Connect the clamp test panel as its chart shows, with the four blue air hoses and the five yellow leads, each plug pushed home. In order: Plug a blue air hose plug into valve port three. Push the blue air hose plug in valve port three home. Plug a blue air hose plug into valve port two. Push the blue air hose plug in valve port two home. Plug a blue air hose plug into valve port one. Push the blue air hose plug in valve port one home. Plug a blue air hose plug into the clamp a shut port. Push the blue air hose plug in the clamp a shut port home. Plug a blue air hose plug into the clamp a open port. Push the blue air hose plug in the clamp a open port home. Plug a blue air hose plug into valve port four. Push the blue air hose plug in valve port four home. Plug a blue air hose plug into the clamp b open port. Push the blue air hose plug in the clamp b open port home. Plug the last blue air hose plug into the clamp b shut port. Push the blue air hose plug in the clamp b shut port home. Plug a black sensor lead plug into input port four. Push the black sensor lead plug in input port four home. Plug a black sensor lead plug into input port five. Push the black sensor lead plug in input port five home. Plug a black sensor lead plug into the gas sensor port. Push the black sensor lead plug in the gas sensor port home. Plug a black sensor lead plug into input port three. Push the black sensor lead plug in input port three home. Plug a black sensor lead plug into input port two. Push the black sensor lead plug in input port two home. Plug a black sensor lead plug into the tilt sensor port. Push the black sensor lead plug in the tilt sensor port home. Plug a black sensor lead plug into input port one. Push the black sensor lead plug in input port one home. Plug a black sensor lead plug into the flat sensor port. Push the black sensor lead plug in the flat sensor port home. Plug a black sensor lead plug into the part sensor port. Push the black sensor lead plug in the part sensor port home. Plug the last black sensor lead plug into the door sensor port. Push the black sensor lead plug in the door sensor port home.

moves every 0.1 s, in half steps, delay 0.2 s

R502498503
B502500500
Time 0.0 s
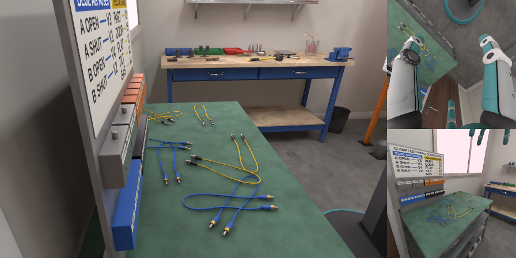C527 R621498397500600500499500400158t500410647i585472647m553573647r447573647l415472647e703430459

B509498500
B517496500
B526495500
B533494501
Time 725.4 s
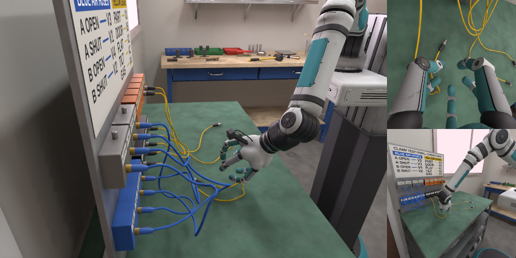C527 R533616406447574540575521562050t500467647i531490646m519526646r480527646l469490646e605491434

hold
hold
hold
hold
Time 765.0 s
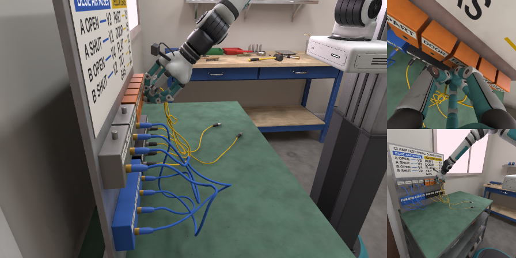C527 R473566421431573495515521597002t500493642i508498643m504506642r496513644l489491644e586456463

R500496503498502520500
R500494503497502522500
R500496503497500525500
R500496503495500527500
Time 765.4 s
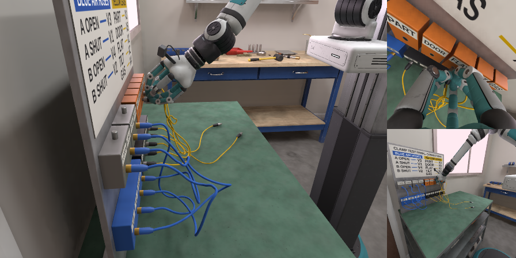C527 R473566421423563494512524596002t500493642i508498643m504506642r496513644l489491644e586456462

R498496501496500521500
hold
hold
R494492502
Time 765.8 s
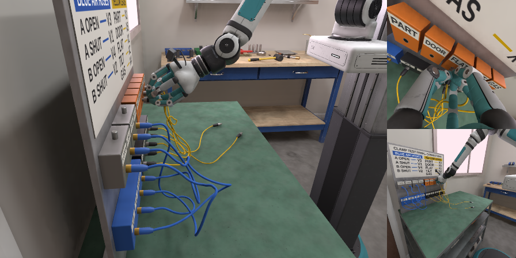C527 R473566421414551492508528596002t500493642i508498643m504506642r496513644l489491644e586458460

hold
hold
R492492503
hold
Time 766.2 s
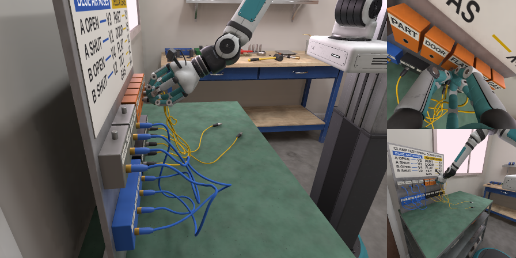C527 R473566421414551492508528596002t500493642i508498643m503506641r496513644l489491644e586458460

R494494502
hold
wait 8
R494494502t500514489i475508479m487481481r514475478l525514478
R494490502t500505496i487504490m494491492r507485489l515509489
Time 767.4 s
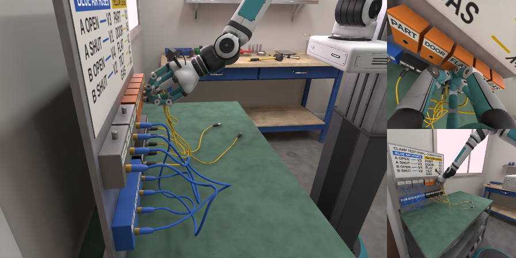C527 R473566421414551492508528596002t500493642i508498643m503505641r496513644l489491644e586458460

R494488502t500492503i504499501m505505503r497498500l499503500
R495490504t500489505i509497504m508509506r494502503l494501503
R500494503t500487504i511497503m510512505r493505502l491500502
Rt500487503i511496502m509513504r492507502l489500502
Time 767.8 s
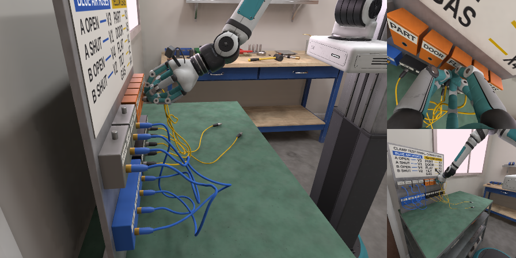C527 R472564421414550492508528596005t500490643i511496644m504506641r494513644l488491644e586457460

Rt500491501i509497501m506510501r491508501l487500501
Rm504506501r494506501l489501501
Ri504499500r497503500l494501500
R502498503t500499500i504499501l499500500
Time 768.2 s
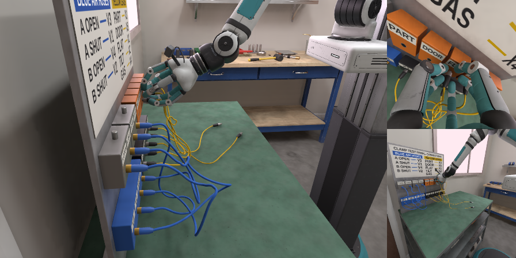C527 R472564421414550492508528596033t500475647i522493646m514520646r486520646l476491646e586457461

R508500504500498500500t500497500i507498501m502503500r499502500l500499500
R512502503501496502500i507498501
R510508503501496502500i504499500
R503514500t500503500i498501500m499498500r501498500l501500500
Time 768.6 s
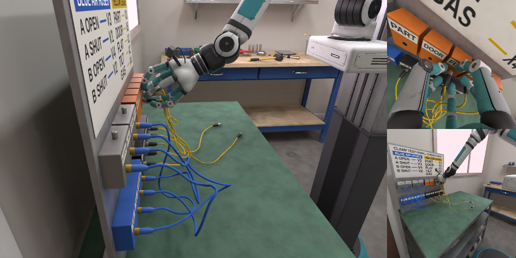C527 R473565421414550492507528596039t500473647i527492647m516522647r484523646l473491646e586457461

R501512502500498500500t500506500i495501500m497496500r503496500l504501500
R502506503i495501500
Rt500506500i495501500m497496500r503496500l504502500
Rt500505500i495502500m497496500r503496500l504502500
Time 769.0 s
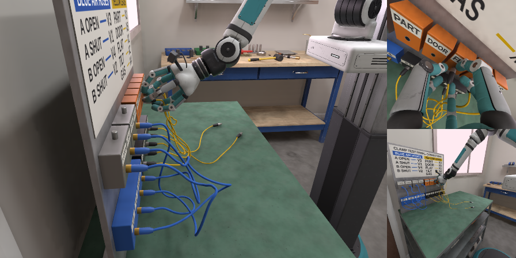C527 R473568421414550490505527596035t500475647i526492647m515521647r485521647l475491646e585458460

Rt500505500i495502500m497496500r503496500l504502500
Rt500506500i495502500m497496500r503496500l505501500
Rt500505500i495502500m497495500r503495500l505501500
Rt500506500i495502500m497495500r503495500l505501500
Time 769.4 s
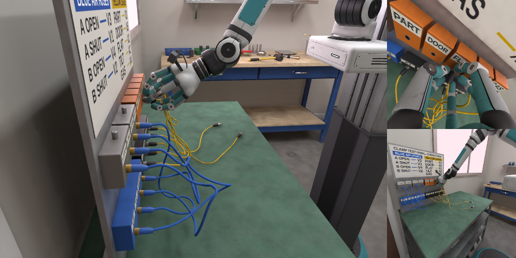C527 R474568421414550490505527596024t500482647i521493647m512517647r488517647l479493647e585459460

Rt500506500i494502500m497495500r503495500l505502500
Rt500506500i494502500m496495500l505502500
Rt500500499i494502499m496495499r501499499l501500499
Ri494502499m496495499l500500499
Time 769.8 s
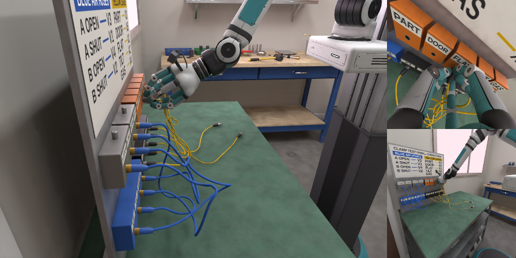C527 R474568421414550490505527596013t500487648i515495647m509512647r490513648l484495647e585459460

Rt500505498i497501498m498497498r503496498l504501498
Rt500515493i484505490m490486490r511484490l518506491
R498498501t500525485i473509478m483476477r519474478l530510479
R494500502t500526482i470510475m481473474r521471474l533511475
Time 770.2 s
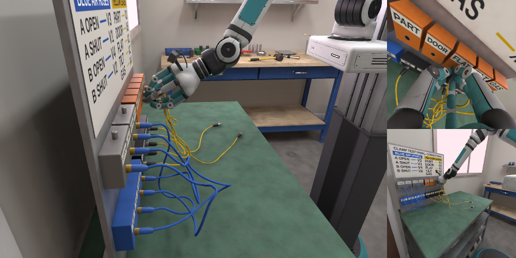C527 R474568421414550490505527596011t500487648i512496647m507510648r490513648l483494647e585458460

R492502503t500527480i467510472m479471470r522469470l534511472
R490504503t500528480i466510471m479470469r522469469l535511471
R485506504t500528479i467510470
R482506504
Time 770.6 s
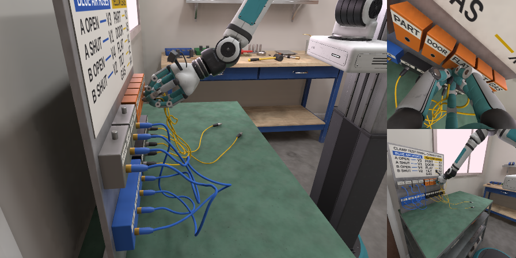C527 R473567421414549490504527596008t500490647i510497646m506509647r492512647l486496646e585459460

R481508505
R484508505
R482508506
R479510506
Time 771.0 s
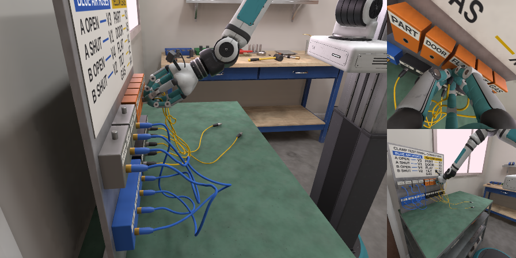C527 R472567421413549490504527596008t500490647i510497646m506509646r492512647l486496646e584460460

hold
R481512505
hold
hold
R485510507
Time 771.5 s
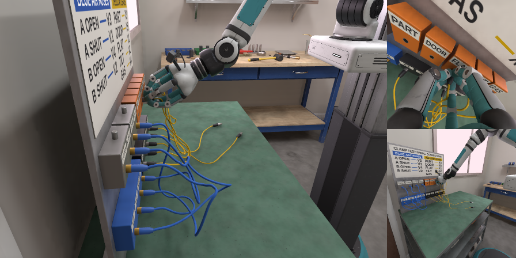C527 R472567421413549490504527596008t500490647i510497646m506509646r492512647l486496646e584460460

R489508506
R492504503
R495502504
R498500504
Rt500527480i467510471m479471470r522469470l534511471
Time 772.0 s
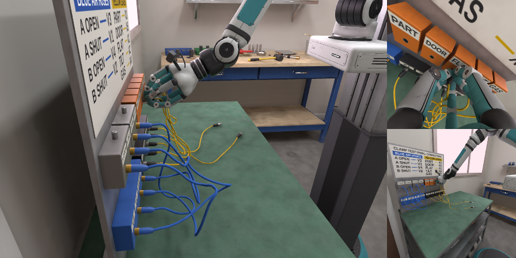C527 R472567421413549490504527596008t500490647i510497646m506509646r492512647l486496646e584460460

Rt500519486i476507480m485478479r517476479l526509480
Rt500503495i494501494m496494493r505491492l509503493
Rt500491500i508497501m505506500r497503499l495499500
Rt500489501i510496502m506508501r495505500l493498501
Rt500489501i511496502m507509501r495506501l493498501
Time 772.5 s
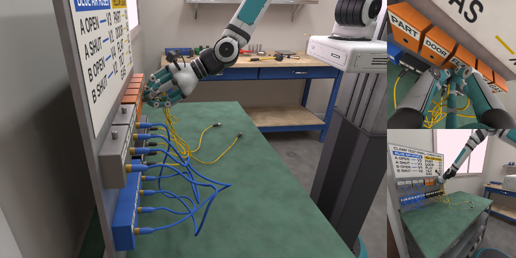C527 R472567421414549490504527596009t500489646i511497645m507509646r492512647l486495646e585459460

Rt500494500i507498501m504506501l495499501
Rt500499500i504499501m501502500r499501500l499500500
R504498502t500499500i505499501m501502500r499502500l498500500
R510496503t500496500i509497501m503504500r497504500l495498500
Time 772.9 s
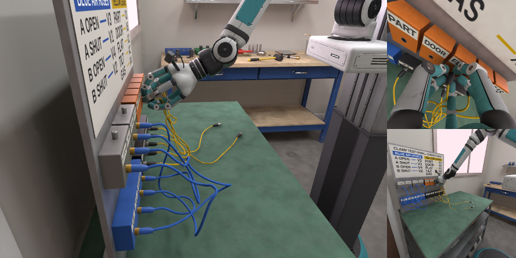C527 R471568421414550490505527596028t500477646i519494646m513517646r487517646l480493646e585459461

R517494505i510497501
R515494503i505498500
R507496502i501500500
Ri498501500
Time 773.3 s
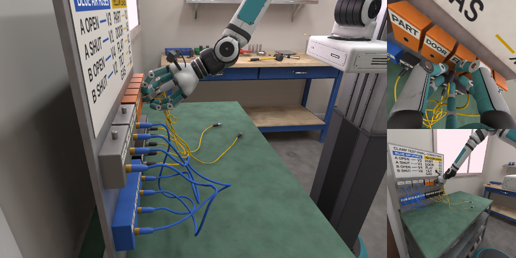C527 R473567421414550490505527596035t500475646i526492646m515520646r485520646l476492646e585458461

hold
R505496503t500497500i501500500m501502500r499502500l498500500
R519484505t500494500i505498500m503505500r497505500l495498500
R539470508500502500500t500494500m504505500l495498500
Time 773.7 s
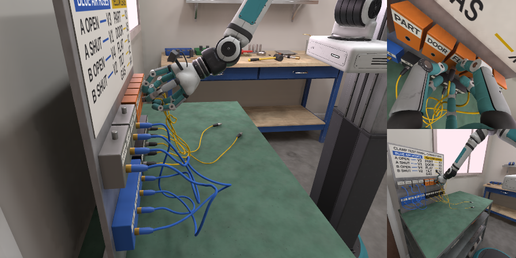C527 R474567421414550490505527596038t500473646i527492647m516522646r484522647l474491647e586458461

R566464517500506500500
R587466526497514500500
R587474546493530498500l499500500
R578484564492544496500
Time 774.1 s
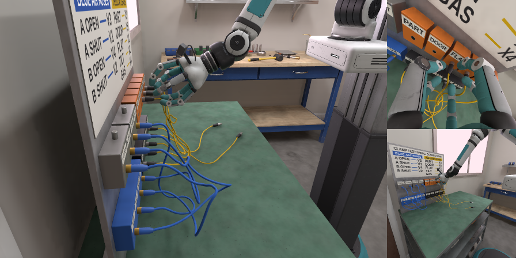C527 R482562423414550492506527596049t500467646i531490647m519526646r481526647l470490647e591451461

R561500574491550495500
R545514577491552495500
R534520575491552495500
R529522569491552495500
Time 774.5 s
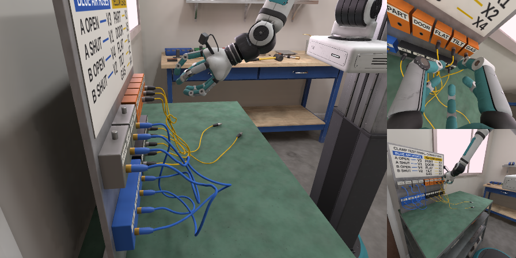C527 R498559436415552512533533589050t500467646i531490647m520527646r481527647l469490647e600443462

R522524567489554496500
R517526568489554496500
R516530566491552495500
R515528565491552495500
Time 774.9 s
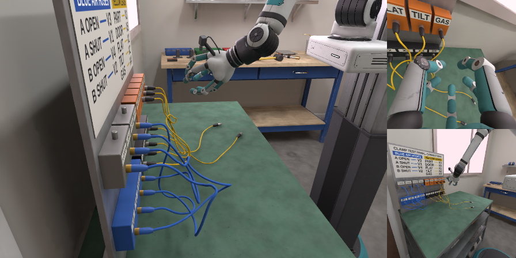C527 R504564451427557539564537567050t500467646i531490647m520527646r481527647l469490647e598445461

R518530562491552495500
R518532559489552496500
R519536556489550496500
R516538556489550496500
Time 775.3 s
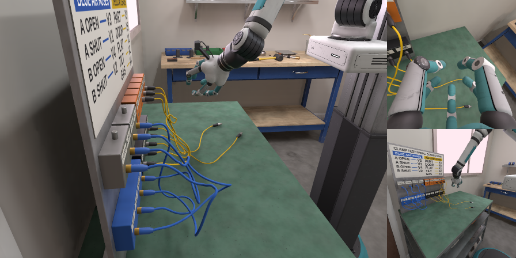C527 R508571466449563559586538534050t500467646i531490647m520527646r481527647l469490647e592450461

R515540555489550496500
R515542552491550495500
R517544550491552495500
R517546550489552496500
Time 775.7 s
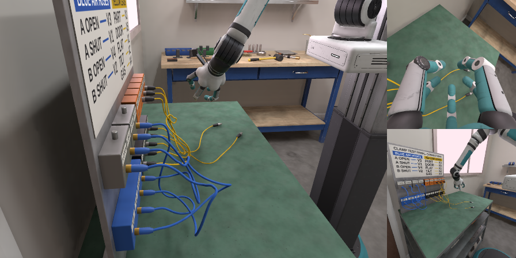C527 R512580478476569568593537496050t500467646i531490647m520527646r481527647l469490647e585457464

R515550552489550496500
R515554552489550496500
R516558553489550496500
R517560558489550496500
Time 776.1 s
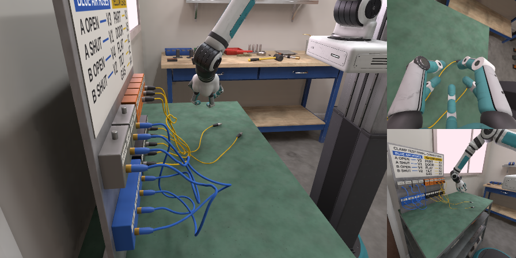C527 R516591488505575566585531458050t500467646i531490647m520527646r481527647l469490647e576466470

R520566561489550496500
R520572561490548497500
R520568558490544497500
R518558552493536498500
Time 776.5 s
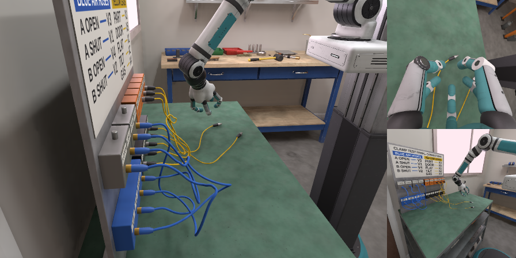C527 R520605500531579553564524427050t500467646i531490647m520527646r481527647l469490647e567479480

R513536536496522498500
R508514517497508500500
hold
hold
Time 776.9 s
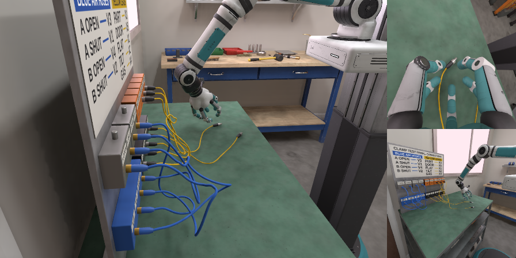C527 R523617510545580539542519411050t500467646i531490647m520527646r481527647l469490647e563490491

hold
hold
hold
R518512516503512495500t500502500i498501500m498498500r501498500l502501500
R535526528509522488500t500505498i492503497m496494497r504493497l508503497
